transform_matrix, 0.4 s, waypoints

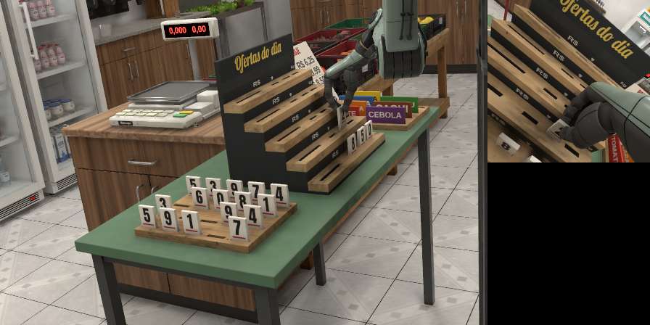R 288 -458 925, 5 -1 -100, 98 -20 5, 3, tips 20 46 149, 31 69 150, 8 67 150, -13 52 67. Base. Camera 19 1319 1391, 30 -90 -32, -95 -27 -13
matrix: 0.204 0.978 0.046 0.288 0.979 -0.204 -0.009 -0.458 0.001 0.047 -0.999 0.925; gripper: 0.003; thumb: 0.020 0.046 0.149; index: 0.031 0.069 0.150; middle: 0.008 0.067 0.150; ring: -0.013 0.052 0.067
base: 0.000 0.000 0.000

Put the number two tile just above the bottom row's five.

matrix: 0.204 0.978 0.046 0.289 0.979 -0.204 -0.009 -0.457 0.000 0.047 -0.999 0.919; gripper: 0.000; thumb: 0.021 0.059 0.145; index: 0.030 0.063 0.148; middle: 0.008 0.060 0.147
